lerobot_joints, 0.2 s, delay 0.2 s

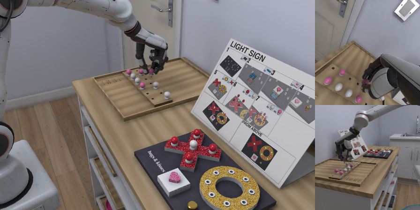R joints -17 17 97 -39 41 34, 706 157 91, 0 0 -100, 99 -17 0, 14, tips 21 47 177, 34 81 178, 8 84 178, -14 60 80, -31 59 73. Torso joints 386. Base. Camera 51 -742 639, 51 67 -54, 79 -61 0
{"j1.pos": -17.2, "j2.pos": 17.2, "j3.pos": 96.5, "j4.pos": -38.6, "j5.pos": 41.4, "j6.pos": 34.5, "grip.pos": 10, "thumb_x.pos": 21.3, "thumb_y.pos": 47.5, "thumb_z.pos": 176.5, "index_x.pos": 33.5, "index_y.pos": 81.5, "index_z.pos": 177.8, "middle_x.pos": 8.5, "middle_y.pos": 83.9, "middle_z.pos": 177.9, "ring_x.pos": -14.5, "ring_y.pos": 60.5, "ring_z.pos": 79.6, "little_x.pos": -30.9, "little_y.pos": 59.1, "little_z.pos": 72.6, "t1.pos": 385.8, "forward.pos": 0.0, "left.pos": 0.0, "turn_left.pos": 0.0}

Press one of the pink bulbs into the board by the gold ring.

{"j1.pos": -10.6, "j2.pos": 9.4, "j3.pos": 104.0, "j4.pos": -33.1, "j5.pos": 38.9, "j6.pos": 26.4, "grip.pos": 0, "thumb_x.pos": 23.4, "thumb_y.pos": 64.6, "thumb_z.pos": 171.0, "index_x.pos": 32.5, "index_y.pos": 74.5, "index_z.pos": 175.8, "middle_x.pos": 8.5, "middle_y.pos": 75.0, "middle_z.pos": 173.9, "ring_x.pos": -14.4, "ring_y.pos": 60.6, "ring_z.pos": 79.6, "little_x.pos": -30.2, "little_y.pos": 59.0, "little_z.pos": 72.7, "t1.pos": 385.8, "forward.pos": 0.0, "left.pos": -0.1, "turn_left.pos": 0.0}
